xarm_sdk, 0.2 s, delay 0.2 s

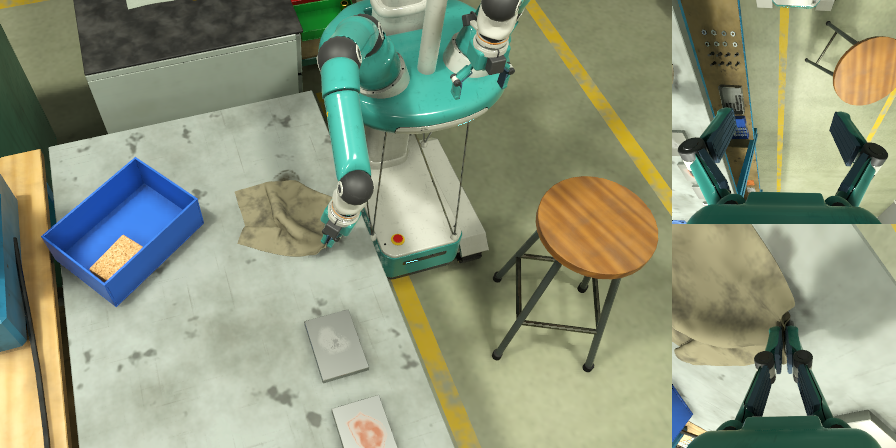R 541 -430 887, -16 -19 -97, 70 67 -24, 3. L 434 -63 1151, 0 0 -100, 0 100 0, 96. Camera 1357 -680 2222, -53 17 -83, 30 96 1
right.set_servo_cartesian([541.3, -430.0, 887.0, -165.9, 1.6, 134.3])
right.set_gripper_position(29)
left.set_servo_cartesian([434.3, -63.2, 1151.2, 180.0, -0.1, 180.0])
left.set_gripper_position(850)

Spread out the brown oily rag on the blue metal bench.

right.set_servo_cartesian([537.4, -423.1, 882.5, -166.2, 1.2, 135.2])
right.set_gripper_position(24)
left.set_servo_cartesian([434.5, -63.4, 1151.1, 180.0, 0.0, 180.0])
